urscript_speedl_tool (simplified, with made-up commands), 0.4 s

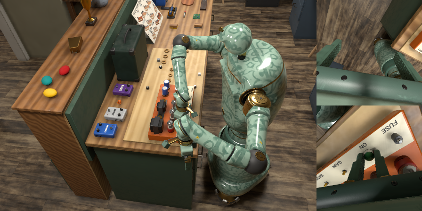R 41 1191 970, 1 100 0, -55 0 -83, 22. L 35 1036 654, 0 100 0, -9 0 100, 110. Base. Camera 2079, -6 73 68, 100 8 0

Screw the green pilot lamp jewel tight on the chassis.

right: speedl(in_tool([-0.001, 0.000, 0.001, 0.00, 0.00, 0.34]), a=5)
right: rq_move(232)
left: speedl(in_tool([0.000, 0.000, 0.000, 0.00, 0.00, 0.00]), a=5)
left: rq_move(0)
set_base([0.000, 0.000, 0.000])
